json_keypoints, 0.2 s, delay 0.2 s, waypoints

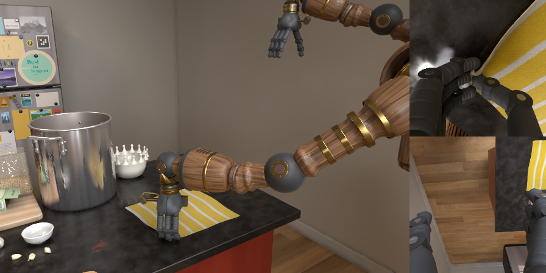R 665 15 1462, 0 0 -100, 0 100 0, 126, tips 0 -75 145, 23 74 147, 0 74 147, -23 74 147. L 566 605 930, 1 0 -100, 74 -68 0, 0, tips 0 1 139, 23 -6 143, 0 -15 145, -23 -8 143. Camera -248 1030 1514, 79 -54 -28, -56 -83 0
{"right": {"points": [665.2, 14.8, 1581.5, 665.2, -58.3, 1461.5, 665.3, 87.8, 1461.5], "thumb": [0.0, -75.3, 145.1], "index": [23.0, 73.6, 146.7], "middle": [0.0, 73.6, 146.7], "ring": [-23.0, 73.6, 146.7]}, "left": {"points": [565.0, 604.6, 1050.5, 573.0, 598.1, 930.5, 558.3, 611.6, 930.5], "thumb": [0.0, 1.4, 139.2], "index": [23.0, -6.2, 142.7], "middle": [0.0, -14.9, 145.5], "ring": [-23.0, -8.1, 143.1]}}

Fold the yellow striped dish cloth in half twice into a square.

{"right": {"points": [665.5, 14.7, 1581.2, 665.4, -58.4, 1461.2, 665.4, 87.7, 1461.2]}, "left": {"points": [567.3, 603.2, 1048.0, 575.4, 595.9, 928.0, 560.8, 609.6, 927.9], "thumb": [0.0, -8.2, 135.6], "index": [23.0, -3.0, 142.5], "middle": [0.0, -2.6, 142.9], "ring": [-23.0, -4.1, 143.1]}}
